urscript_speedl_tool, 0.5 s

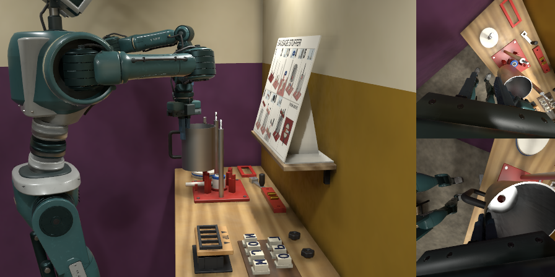R -85 307 1557, 0 100 -2, 81 1 59, 4. L -87 166 1753, 0 100 -1, 69 0 -73, 40. Base. Camera 1326, 0 20 98, 100 1 0

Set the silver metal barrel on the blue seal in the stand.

speedl(in_tool([-0.040, 0.083, 0.014, -0.01, 0.01, -0.05]), a=5) # right
rq_move(254) # right
speedl(in_tool([0.000, 0.000, 0.000, 0.00, 0.00, 0.00]), a=5) # left
rq_move(162) # left
set_base([0.000, 0.000, 0.000])
